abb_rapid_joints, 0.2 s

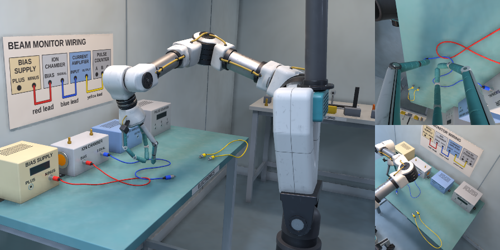R joints 114 13 -105 103 110 -98 100, 512 -28 81, -10 -36 -93, 97 -25 -1, 17, tips 0 -31 199, 6 3 200, -6 3 199. Torso joints 281. Base. Camera -110 1046 525, 39 -88 -26, -91 -42 4
MoveAbsJ [113.7,13.3,-104.5,102.9,109.6,-98.2,99.7], vmax, fine, tool0;
g_MoveTo 16.7;
Set_thumb [0.0,-30.6,199.3];
Set_index [5.8,3.1,199.7];
Set_middle [-6.4,3.2,199.4];
Set_torso [281.3];
Set_base [0.0,0.0,0.0];

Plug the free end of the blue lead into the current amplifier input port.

MoveAbsJ [114.2,17.9,-105.4,106.1,113.2,-96.4,110.4], vmax, fine, tool0;
g_MoveTo 16.2;
Set_thumb [0.0,-30.8,199.4];
Set_index [5.8,3.2,199.9];
Set_middle [-5.8,2.9,199.2];
Set_torso [280.4];
Set_base [0.0,0.2,0.0];
